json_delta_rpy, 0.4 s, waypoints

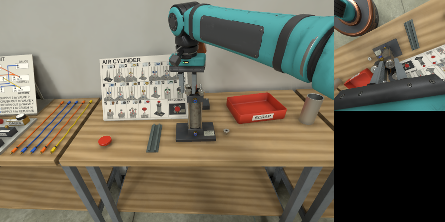R 560 167 226, 0 0 -100, 43 90 0, 28. Base. Camera -18 317 539, 83 -10 -56, -17 -98 -9

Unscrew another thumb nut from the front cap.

{"arm": {"position": {"x": 3.6, "y": 2.6, "z": -0.2}, "rotation": {"roll": 0.1, "pitch": 0.0, "yaw": -60.5}}}
